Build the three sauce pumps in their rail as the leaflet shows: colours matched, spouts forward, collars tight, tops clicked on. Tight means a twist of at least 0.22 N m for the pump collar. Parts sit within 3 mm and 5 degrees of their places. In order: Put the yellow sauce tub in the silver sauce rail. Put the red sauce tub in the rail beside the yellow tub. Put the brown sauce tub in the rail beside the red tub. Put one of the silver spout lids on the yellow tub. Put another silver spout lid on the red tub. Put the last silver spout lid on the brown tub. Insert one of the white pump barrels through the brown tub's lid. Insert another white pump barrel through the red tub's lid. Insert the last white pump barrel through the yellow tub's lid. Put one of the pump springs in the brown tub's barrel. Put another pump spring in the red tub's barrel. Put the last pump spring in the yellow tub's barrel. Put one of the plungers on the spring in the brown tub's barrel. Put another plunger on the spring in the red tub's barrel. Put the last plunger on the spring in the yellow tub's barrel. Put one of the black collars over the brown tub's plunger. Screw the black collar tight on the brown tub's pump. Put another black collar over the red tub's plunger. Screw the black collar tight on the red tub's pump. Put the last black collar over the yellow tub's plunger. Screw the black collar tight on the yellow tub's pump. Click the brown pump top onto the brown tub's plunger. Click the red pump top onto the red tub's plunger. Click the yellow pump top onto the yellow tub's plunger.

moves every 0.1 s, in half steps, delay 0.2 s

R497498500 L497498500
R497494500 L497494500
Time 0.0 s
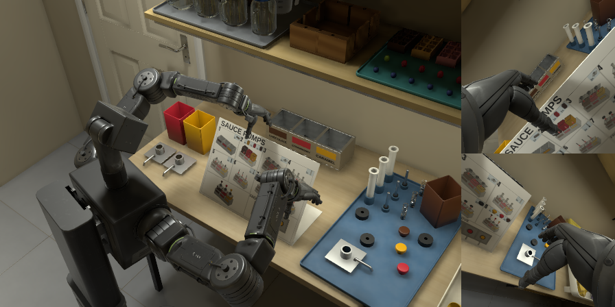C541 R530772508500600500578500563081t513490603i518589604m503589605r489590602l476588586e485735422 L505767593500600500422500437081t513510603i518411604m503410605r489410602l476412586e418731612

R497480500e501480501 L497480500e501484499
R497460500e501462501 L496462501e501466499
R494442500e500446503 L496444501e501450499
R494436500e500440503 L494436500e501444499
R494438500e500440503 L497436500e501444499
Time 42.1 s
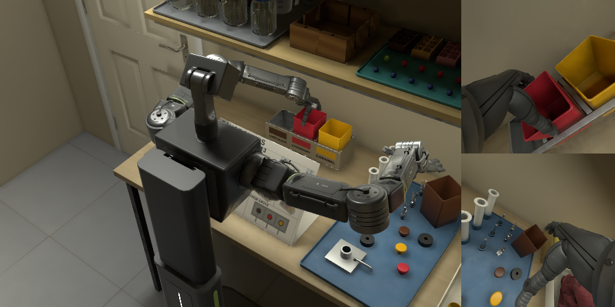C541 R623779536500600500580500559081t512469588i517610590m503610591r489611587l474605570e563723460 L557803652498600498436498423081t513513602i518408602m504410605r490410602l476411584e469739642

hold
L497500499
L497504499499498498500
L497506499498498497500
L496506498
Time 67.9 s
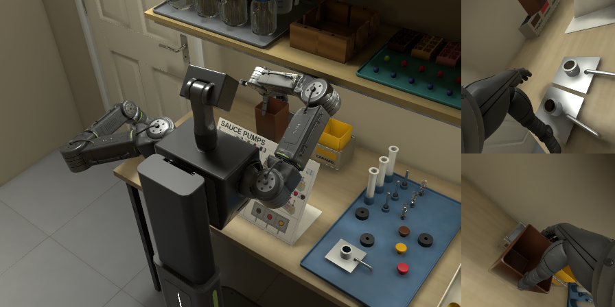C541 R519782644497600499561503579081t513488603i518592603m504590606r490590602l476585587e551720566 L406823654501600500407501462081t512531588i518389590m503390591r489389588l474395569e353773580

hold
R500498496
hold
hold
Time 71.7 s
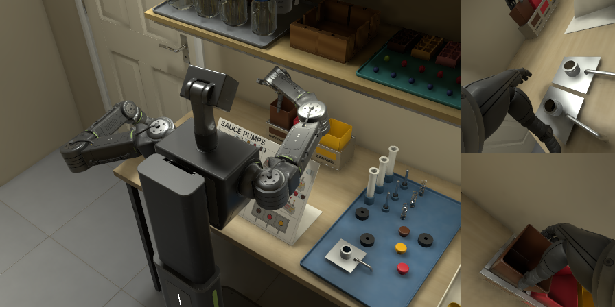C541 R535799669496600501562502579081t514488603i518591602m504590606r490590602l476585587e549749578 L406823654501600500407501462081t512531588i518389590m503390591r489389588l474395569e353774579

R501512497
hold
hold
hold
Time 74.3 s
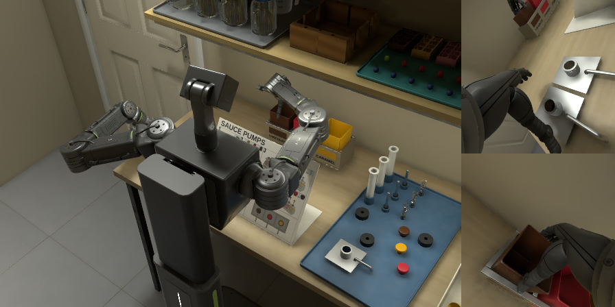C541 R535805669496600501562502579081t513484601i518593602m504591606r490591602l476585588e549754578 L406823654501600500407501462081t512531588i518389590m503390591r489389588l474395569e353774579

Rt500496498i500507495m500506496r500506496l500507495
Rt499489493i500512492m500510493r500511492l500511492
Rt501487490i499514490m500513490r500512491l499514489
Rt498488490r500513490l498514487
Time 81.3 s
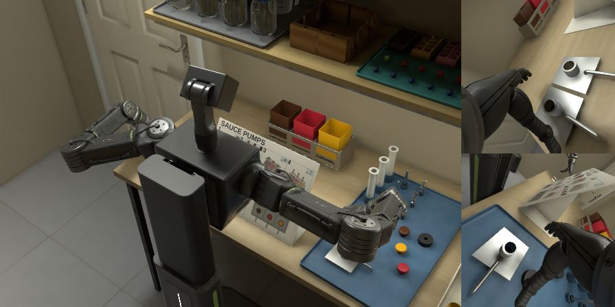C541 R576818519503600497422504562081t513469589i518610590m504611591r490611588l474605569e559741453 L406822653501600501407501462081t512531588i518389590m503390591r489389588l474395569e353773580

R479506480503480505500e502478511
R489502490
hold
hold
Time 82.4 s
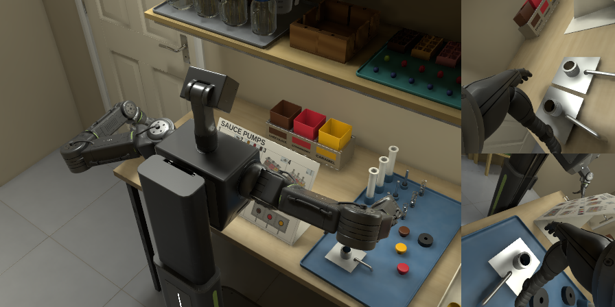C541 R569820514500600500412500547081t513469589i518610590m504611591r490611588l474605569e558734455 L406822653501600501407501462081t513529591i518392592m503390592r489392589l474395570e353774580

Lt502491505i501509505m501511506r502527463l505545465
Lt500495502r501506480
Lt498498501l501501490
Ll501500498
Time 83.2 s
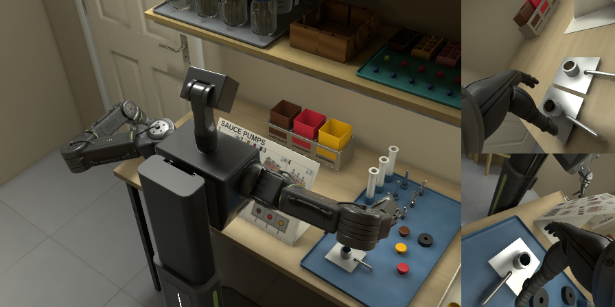C541 R569820514500600500412500547081t513469590i518609591m504610591r490611588l474605570e558734455 L406822653501600501407501462081t513511603i520411604m505410605r491466556l482468552e353774580

Rt501515509m502484510r502442465l508434482
Rm501489506r502473463l506456464 Ll500500499
Rt499505502l502485472
Rl500499488
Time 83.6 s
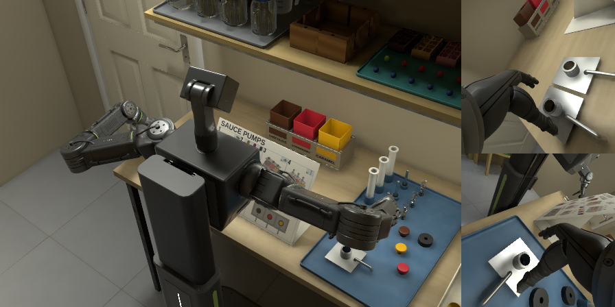C541 R569820514500600500412500547081t514487602i520591603m506593604r491536568l481538572e558734455 L406822653501600501407501462081t513511603i520411604m505410605r491466556l482468551e353774580

Rt499502501i500498501m500498500r500500497l500500496 Ll500499499
R500504500t499507501i500492501m500493500r500500499
R500510500t500511501i500488501m500488500
R500520500t500513500i500488500m500488500
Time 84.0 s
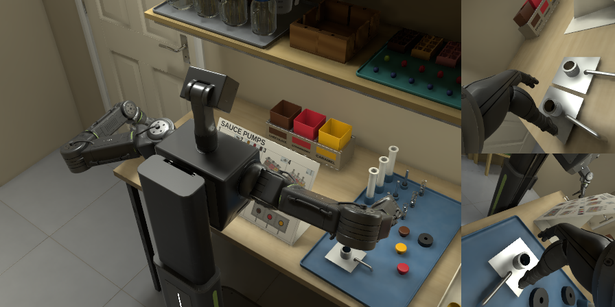C541 R569820514500600500412500547081t513490604i520589604m506589605r492534556l482533551e558734455 L406822653501600501407501462081t513511603i520411604m505410605r491466556l482467550e353774580

R500530500t500512500i500489500m500488500
R500536500t500502500i500499500m500499500
R501538502t500510500i500494500m500494499r500500499l501500498
R501534502t500504500i500496500m500496500r500500499l500500499
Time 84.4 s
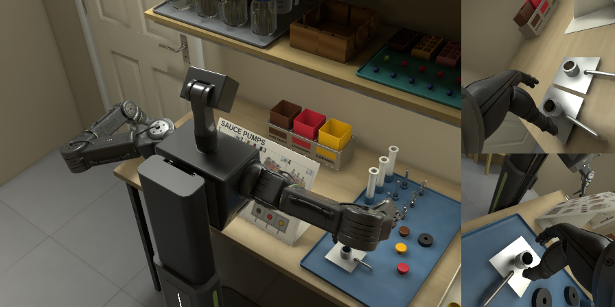C541 R569824514500600500412500547056t513505604i520573605m505574605r492534556l482533551e560735456 L406822653501600501407501462081t513511603i520411604m505410605r491466556l482467550e353774580

R501532502m500495500r500499500
R500526500t500506500i500497500m500496500r499500500
R500520500t499500500i500499500m500499500r500500501
R500512500t500499500
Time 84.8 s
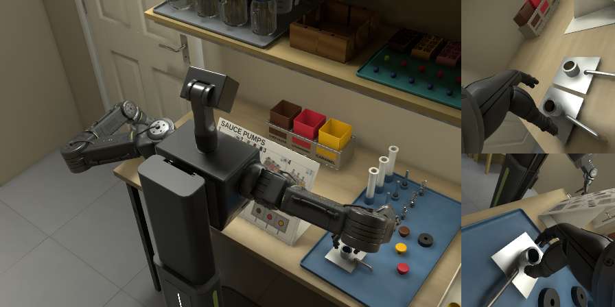C541 R570830514500600500412500547047t513510604i520569605m505570605r492533555l482533550e562739457 L406822653501600501407501462081t513511603i520411604m505410605r491466556l482467550e353774580

hold
hold
hold
Rt500505500i500496500m500496500
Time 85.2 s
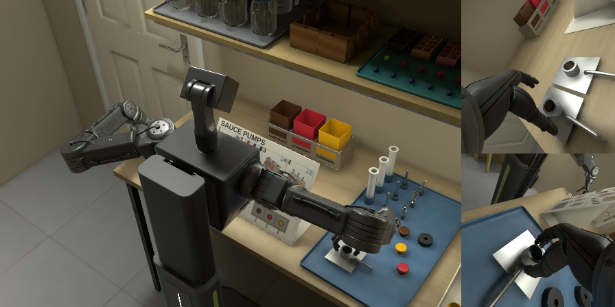C541 R570832514500600500412500547046t513510604i520568605m505569605r492534556l482533550e563740458 L406822653501600501407501462081t513511603i520411604m505410605r491466556l482467550e353774580

Ri500495500m500495500
Rt500505500m500495500
Rt500504500i500495500m500495500
Rt500504500i500495500m500495500
Rt500504500i500495500m500495500
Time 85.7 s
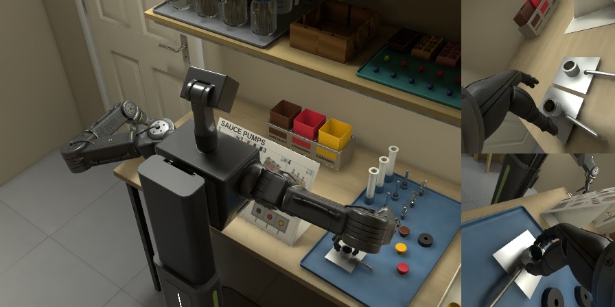C541 R570832514500600500412500547037t513515604i520564605m505564605r492534556l482533550e563740458 L406822653501600501407501462081t513511603i520411604m505410605r491466556l482467550e353774580

Rt500499500i500495500m500495500
Rt500503500i500498500m500499500
Rt501512497i500495498m500496498r500500498l501500499
Rt502522494i499492497m500493497l501500498
Rt502524493i499490497m499491496r500500497
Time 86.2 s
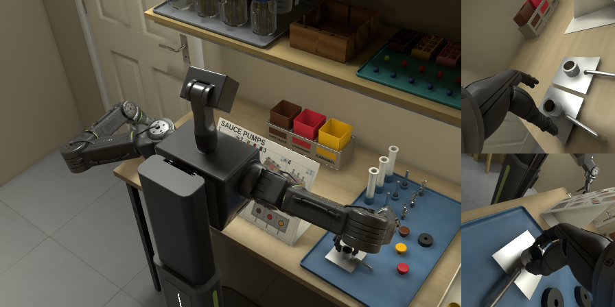C541 R570832514500600500412500547032t513515605i520559606m505559605r492534556l482533550e563740458 L406822653501600501407501462081t513511603i520411604m505410605r491466556l482467550e353774580

Ri499488498m499489497l501500498
Rr500500498l501500498
Rt501521494i498488497r500500498
Rt501522494r500500498l500500498
hold
Ri499489497m500490496r500500498l500500498
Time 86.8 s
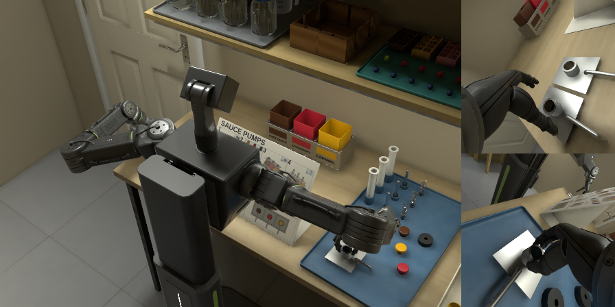C541 R570832514500600500412500547028t513518604i520559605m505559605r492533551l483533546e563740458 L406822653501600501407501462081t513511603i520411604m505410605r491466556l482467550e353774580

R500492500
R500482500
R500466500r500501498l500501499
R499454498
R499448498
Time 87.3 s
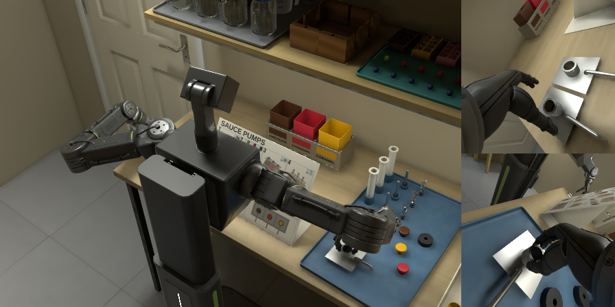C541 R570830514500600500412500547028t513518604i520559605m505559605r492533549l482533544e563740458 L406822653501600501407501462081t513511603i520411604m505410605r491466556l482467550e353774580

R499450498
R498460501
R500470500r499501499l500501500
R500482500
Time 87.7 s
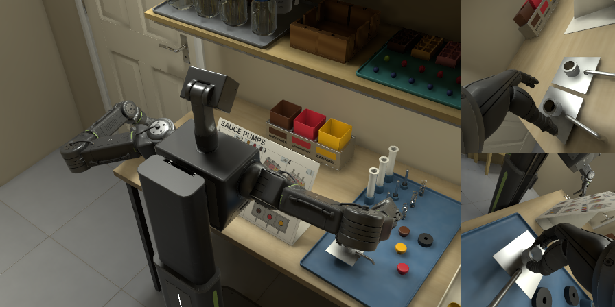C541 R570822514500600500412500547028t513518604i520559605m505559605r492534548l482534543e560736456 L406822653501600501407501462081t513511603i520411604m505410605r491466556l482467550e353774580

hold
hold
hold
hold
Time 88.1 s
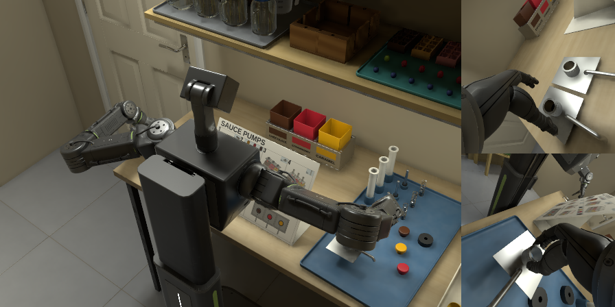C541 R570819514500600500412500547028t513518604i520559605m505559605r491535547l482535543e558734455 L406822653501600501407501462081t513511603i520411604m505410605r491466556l482467550e353774580

R501498502500502500500
R508496509500508500500
R518494519500516500500e503522494
R532490535499526498500e506540490
R545482553499538498500e508554490
R558472571500552500500e514560496
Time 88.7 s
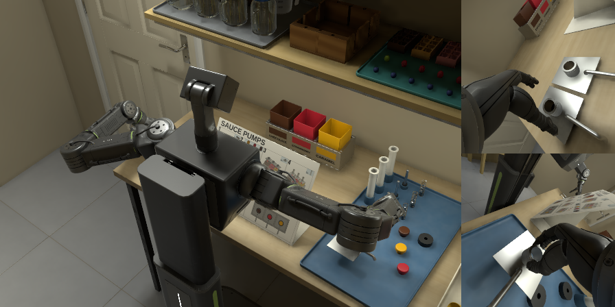C541 R571819516500600500415500552028t513518604i520559605m505559605r491535547l482535543e559735455 L406822653501600501407501462081t513511603i520411604m505410605r491466556l482467550e353774580

R569458590500564500500e520564502
R577440603502574499500e526564513
R580422613502578499500e535558524
R576406611502578499500e538548533
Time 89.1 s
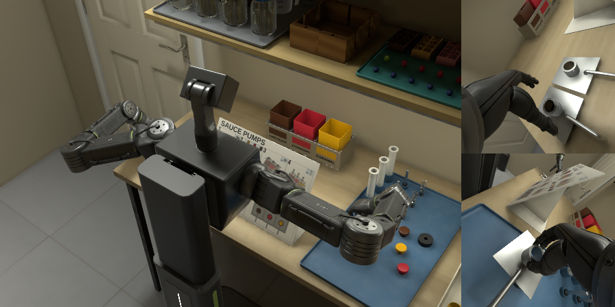C541 R581814528500600499434500575028t513518604i520559605m505559605r491535547l482535543e561745454 L406822653501600501407501462081t513511603i520411604m505410605r491466556l482467550e353774580

R569396606502574499500e542534540
R557394594502568499500e541520546
R547396581502562499500e539510547
R537406567502552499500
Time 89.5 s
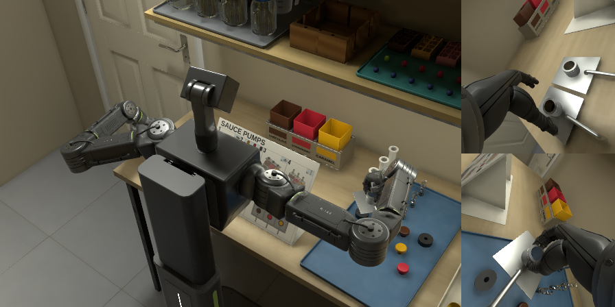C541 R594799546499600499473501596028t513518604i520559605m505559605r491535547l482535543e567753459 L406822654501600501407501462081t513511603i520411604m505410605r491466556l482467550e353774580

R528422551502540499500
R516444532501528497500
R507468517
hold
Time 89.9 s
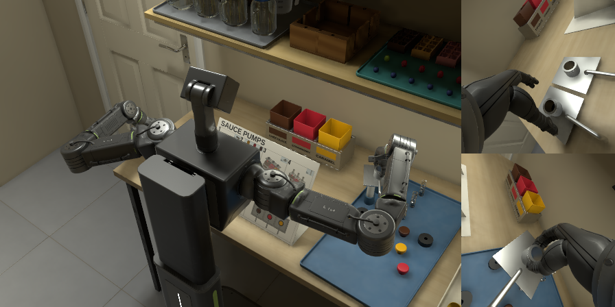C541 R600784557499600499501501600028t513518604i520559605m505559605r491535547l482535543e573755467 L406822654501600501407501462081t513511603i520411604m505410605r491466556l482467550e353774580

hold
hold
R501502518502498499500
R503506540
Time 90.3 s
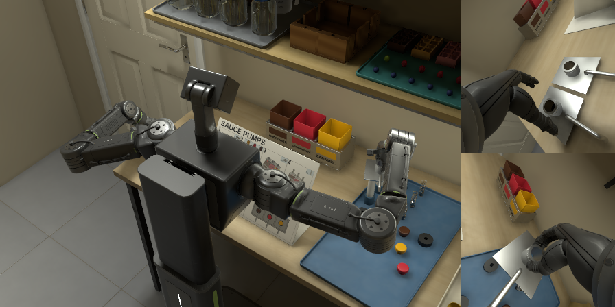C541 R601782559500600500506500600028t513518604i520559605m505559605r491535547l482535543e575755469 L406822654501600501407501462081t513511603i520411604m505410605r491466556l482467550e353774580

R506512570500494500500
R508514593500492500500
R507516607500490500500
R506514613502492499500
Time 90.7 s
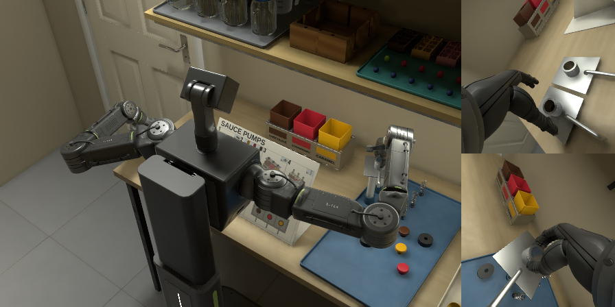C541 R602783566500600500504500600028t513518604i520558605m505559605r491535547l482535543e578755474 L406822653501600501407501462081t513511603i520411604m505410605r491466556l482467550e353774580

R502514615502494499500
R495512614502498499500
R479510607500508500500
R462506601500518500500e513498585
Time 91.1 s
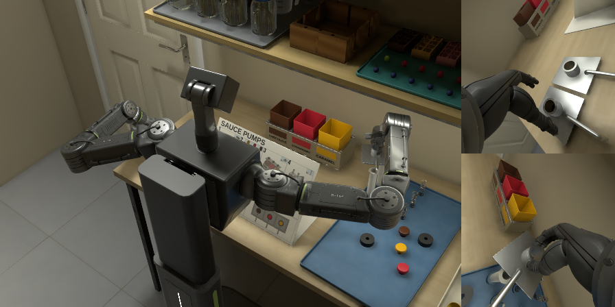C541 R603786585499600500499500600028t513518604i520558605m505559605r491535547l482535543e585758491 L406822654501600501407501462081t513511603i520411604m505410605r491466556l482467550e353774580

R451506598502526499500e508494581
R444506598502532499500e504494581
R439506598502534499500e500496588
R438504596502536499500e495494591
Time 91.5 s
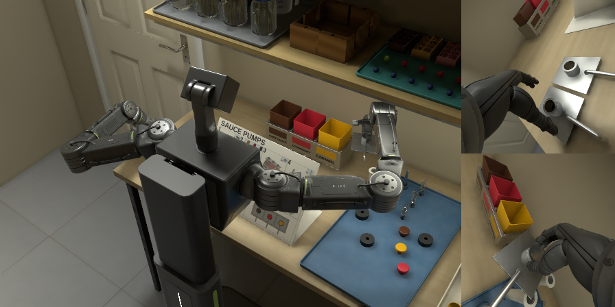C541 R598788603499600499509501600028t513518604i520558605m505559605r491535547l482535543e587758506 L406823654501600501407501462081t513511603i520411604m505410605r491466556l482467550e353774580

R437502597502536499500
R437502595502536499500
R442508587502530499500
R449514576502524499500
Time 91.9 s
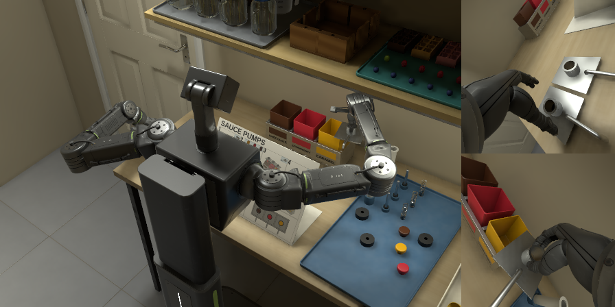C541 R588789620499600499529501596028t513518604i520558605m505559605r491535547l482535543e587758521 L406823654501600501407501462081t513511603i520411604m505410605r491466556l482467550e353774580

R462516557502518499500
R473516541502512499500
R485510522
hold
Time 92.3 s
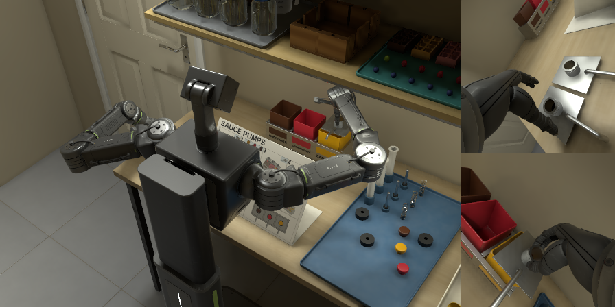C541 R580792632499600500542501591028t513518604i520558605m505559605r491535547l482535543e583758536 L406823654501600500407501462081t513511603i520411604m505410605r491466556l482467550e353774580

hold
hold
hold
hold
R500498496
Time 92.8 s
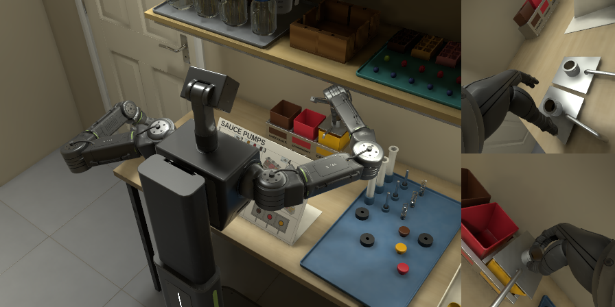C541 R578793635499600500543500590028t513518604i520558605m505559605r491535547l482535543e582758539 L406823654501600500407501462081t513511603i520411604m505410605r491466556l482467550e353774579

hold
Rt502522494i498488497m501490496r500501499l500501499
R500496496
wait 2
R500498496501502502500
R500502496501504502500
R500504496499506503500
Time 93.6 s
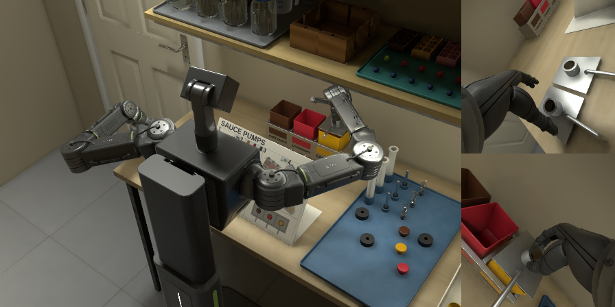C541 R578793635499600500543500590028t513518604i520558605m506559605r491536547l482536542e582758539 L406823654501600500407501462081t513511603i520411604m505410605r491466556l482467550e353774580

R500506496
R501506497500502500500
R501506497
R501506497
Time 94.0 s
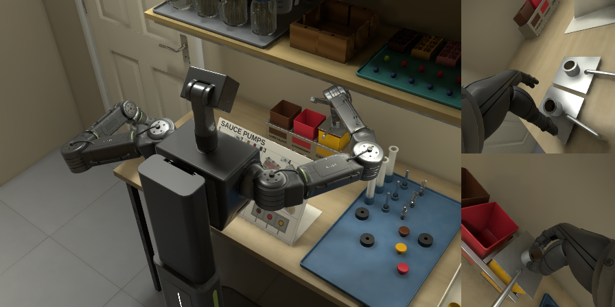C541 R578793634498600500546501589028t513518604i520558605m506559605r491536547l482536542e582759539 L406823654501600500407501462081t513511603i520411604m505410605r491466556l482467550e353774580

R501508497
R501508497
R501506497
R499506498
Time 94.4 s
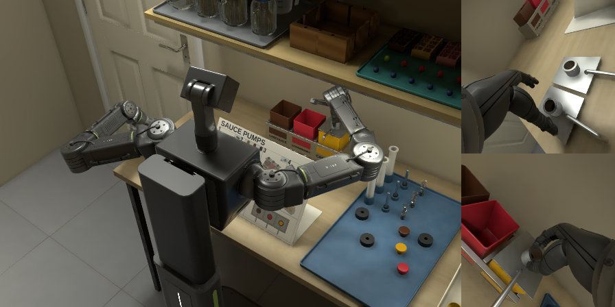C541 R578795634498600500546500589028t513518604i520558605m506559605r491536547l482536542e582760539 L406823654501600500407501462081t513511603i520411604m505410605r491466556l482467550e353774580

R498506497
R498506497t503523494i498489497
R500506496
R501498497
